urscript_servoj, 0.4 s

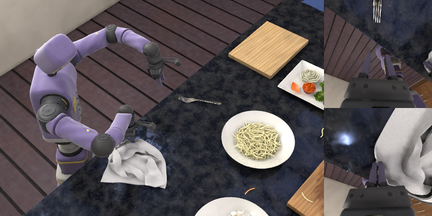R joints 95 40 -109 118 -101 73 82, 315 -96 14, 5 0 -100, -3 -100 0, 2. L joints 99 37 -89 83 88 -85 31, 449 136 122, 17 -5 -98, -26 -96 0, 30. Torso joints 402. Camera 503 -1168 1440, -3 66 -75, 100 -3 -6
servoj([1.6589, 0.7042, -1.9014, 2.0626, -1.7608, 1.2758, 1.4226]) # right
rq_move(247) # right
servoj([1.7250, 0.6472, -1.5561, 1.4520, 1.5435, -1.4908, 0.5416]) # left
rq_move(141) # left
set_torso([0.402])

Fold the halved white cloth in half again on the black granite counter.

servoj([1.7015, 0.6989, -1.8658, 2.0439, -1.6984, 1.3136, 1.3891]) # right
rq_move(255) # right
servoj([1.7255, 0.6482, -1.5560, 1.4547, 1.5435, -1.4910, 0.5431]) # left
